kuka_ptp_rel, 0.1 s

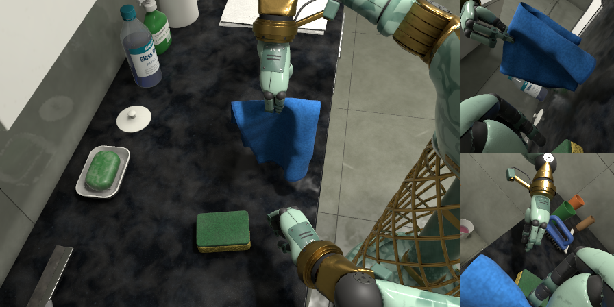R joints 122 70 90 109 -68 -82 -1, 361 -213 202, -6 -6 -100, 71 70 -9, 2, tips 11 24 105, 15 39 104, 5 38 53. L joints 79 16 103 63 -53 -53 -74, 458 -71 94, 14 -44 -89, 18 89 -41, 11, tips 13 -23 104, 12 -56 106, 5 -37 63. Torso joints 704. Camera 641 166 724, -26 -53 -81, -85 53 -7

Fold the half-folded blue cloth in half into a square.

R: PTP_REL {A1 -0.18, A2 -2.04, A3 -0.38, A4 -1.22, A5 -0.32, A6 0.78, A7 0.60}
R: GRIP(0.0)
L: PTP_REL {A1 0.30, A2 -0.12, A3 0.10, A4 -0.74, A5 0.22, A6 -1.07, A7 -0.89}
